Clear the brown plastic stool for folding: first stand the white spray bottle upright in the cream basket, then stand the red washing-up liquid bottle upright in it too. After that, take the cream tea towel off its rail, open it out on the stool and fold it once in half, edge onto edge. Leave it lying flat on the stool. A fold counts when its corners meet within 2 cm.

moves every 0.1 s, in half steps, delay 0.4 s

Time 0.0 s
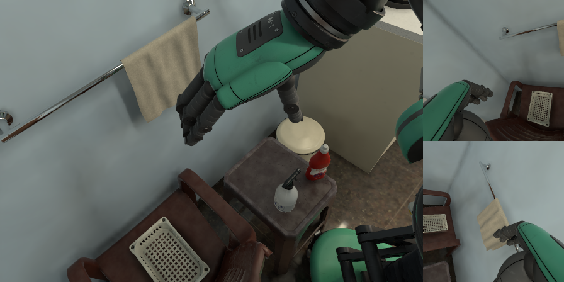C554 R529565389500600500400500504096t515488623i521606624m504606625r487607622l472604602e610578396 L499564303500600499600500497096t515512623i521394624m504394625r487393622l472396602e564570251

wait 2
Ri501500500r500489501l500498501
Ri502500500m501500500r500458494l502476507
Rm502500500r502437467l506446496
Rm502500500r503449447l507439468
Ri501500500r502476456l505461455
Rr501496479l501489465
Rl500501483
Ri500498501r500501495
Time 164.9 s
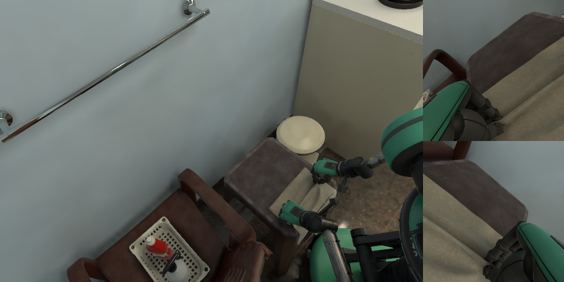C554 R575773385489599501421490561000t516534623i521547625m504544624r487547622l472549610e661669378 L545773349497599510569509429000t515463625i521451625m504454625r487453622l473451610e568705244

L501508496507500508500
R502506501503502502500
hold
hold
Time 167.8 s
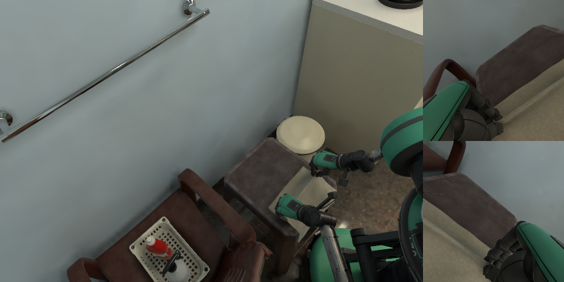C554 R572764388485599504422486561000t516535623i521547625m504545624r487547622l472549610e663664380 L541765352494599514569514429000t515462625i521451625m504453625r487453622l473451610e565704244

R508520493 L504518495
R505516497t504533484i497480489e498510493 L502514497t505462479l500499500
R501508498498500499500t502523491i499491495m500501498r499508501l498506501e494502511 L500508500498502499500t503474488i499510495m501501497r500493501l498493501
R499504502498500496500t500500499i500512501m499514501r499521502l498516501e492498519 L499506502495500496500t501501498i500489501m500485501r499480502l497479501
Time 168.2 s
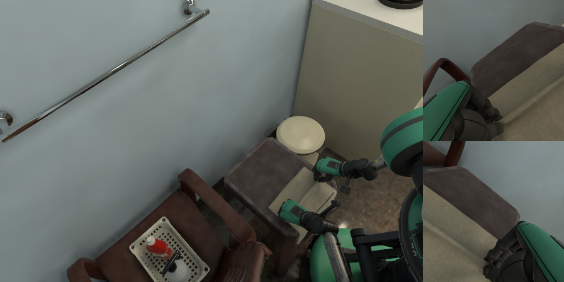C554 R576771385484599506425484564000t516535623i521547625m504545624r487547622l472549610e665670370 L544771350493599515566516427000t515462625i521451625m504453625r487453622l473451610e567705241

R496504505497500495500t499483502i500524502m500530502r498530501l500527500 L495506503495500496500t500520501i500474501m500476501r498470501l499473500
R495502506t499478502i499527500m500528502r500520500 L493504505497500498500t500525501i500474500m500473501r500481499l501482499
R495502506497500498500t499476502i499520499m501523500r502508498l502513499 L495504503497500498500t500527501i500481499r502492498l502489499
R496506505495500496500t499478501i499509499m500509499r502504498l502506499 L498506503495500496500t500523499i500493499m500492499r502496499l502494499
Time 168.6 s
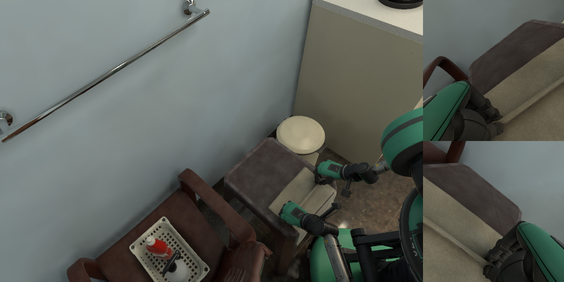C554 R577773384484599506425484564000t516535623i522548625m504546624r487548622l472550610e665671370 L544773349493599515566516426000t515462624i521451625m504453625r487452622l472450610e568706242

R496506505495500493500t499481500m500502500r501503499 L495508503494500495500t500519499
R496506505497500495500t499483500m500498500 L495508503t500515500
R496506505498500496500m500498500 L495506503497500498500
R496506505498500499500t500495501i500499500m499500500r500499500l500499500 L498506503498500496500t500507501
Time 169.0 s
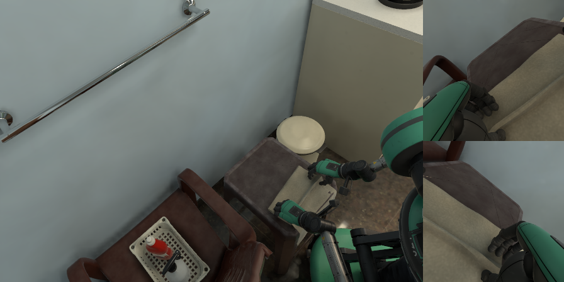C554 R576773385487599504424487564035t516525623i521574625m504576625r487575623l471576610e663671374 L543773350495599513566513426036t515476624i521424626m504425626r487427622l472425610e566705244

R496506505498500499500t501514500i500493499m500498500r500496500l500496500 L495506503t500504501
R498506506498500499500t502531496i500487498m500494499 L495506503498500499500t500501501
R495506506498500499500t503542490i500482496m501491498 L495506503t500499501
R493504505t502529492i500486497m500491498r500495500l500495500 L495506503498500499500t500496501
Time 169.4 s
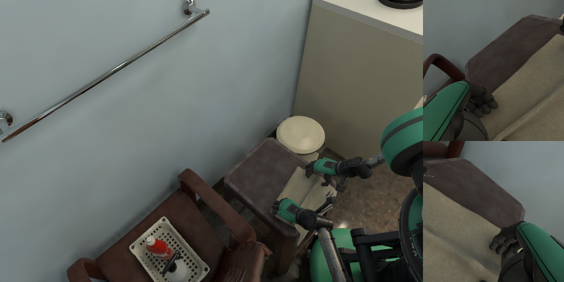C554 R575773386490600501424492565052t515511623i521577625m504577625r488577622l473579609e661670380 L542773351498600510566508426052t515490623i521423625m504423625r488423622l473420609e565704246

R495502503t500508498i500493499m500492499r500491500l500491500 L495506503t500493501
R495500503498500499500t499492505i500500502m500495501r500490500l500491500 L495506503t500494500i500502500m500501500r500501500l500502500
R496500505t499489505r500492500l500492500 L496506505t501478498i500510499m500505499r500505500l500506500
R496500505t499490504i500501501 L498506503500500500500t502472496i500513498m500507499
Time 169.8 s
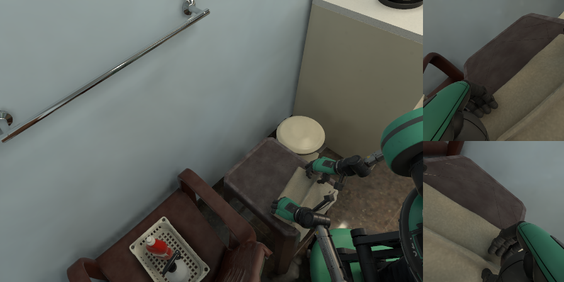C554 R574774387492600500424494565017t517536620i521565623m504572624r488574622l473576609e659669382 L541773352500600508566506425056t515494624i521423625m504423625r488423622l473420609e564703248

R499498502t499488503i500507501m500506502r500504501l499503501 L500502500t501482498i500506499m500502499r500501500l500500501
R501494498t498478503i500517502m500516502r500512501l499514501 L501496498t500506501i500490501m500492501r500492500l500492501
R504490495t499473502i500523501m500517501r500523500l499522500 L504490498500500500500t499522502i500481501m500486501r500487500l500490500
R504488495500500497500t499479501i500518500m500517500l500518499 L505488497t499521502i500484501m500488501l500490499
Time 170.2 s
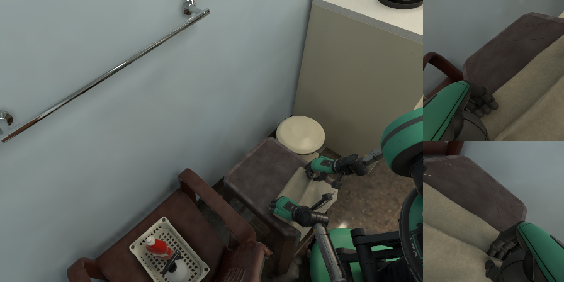C554 R573774388492600499424495565008t517539621i521560624m504563623r488563622l473565609e658669384 L540773353501600507566505425040t515482624i521429625m504426625r488426622l473424609e564702250

R505488497t500488500l501510499 L504488495r500494499
R502490497r500504499l501504499 L502490497
Ri500501500m500501500
R501498498
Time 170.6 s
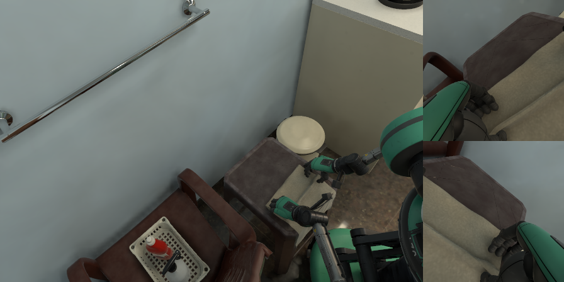C554 R574772388492600499424495565049t515515624i521580626m504579625r488579623l471582610e658668384 L541772353501600507567504425050t516484624i521419625m504418625r488417622l473417610e564702249

hold
L500498500
hold
hold
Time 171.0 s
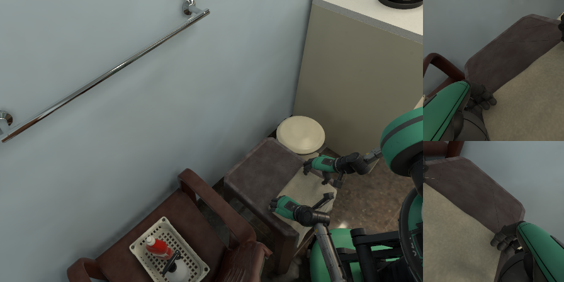C554 R574771387494600499424496565063t515508624i521585625m504586625r488586621l472588609e659667384 L541771352501600507567504425063t515493625i521415625m504414625r488414621l473412609e564702248

hold
hold
hold
hold
